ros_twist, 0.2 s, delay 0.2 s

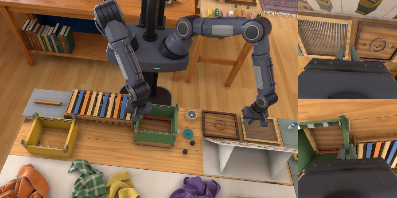R 488 -6 135, 0 0 -100, 0 -100 0, 12. L 400 566 60, 0 0 -100, 0 -100 0, 21. Camera 1058 41 1122, -57 -1 -82, -9 99 6

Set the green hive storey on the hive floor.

right_twist: {linear: {x: -0.004, y: -0.001, z: -0.040}, angular: {x: -0.03, y: 0.00, z: 0.00}}
right_gripper: {position: 0.000}
left_twist: {linear: {x: 0.000, y: 0.000, z: 0.000}, angular: {x: 0.00, y: 0.00, z: 0.00}}
left_gripper: {position: 0.031}
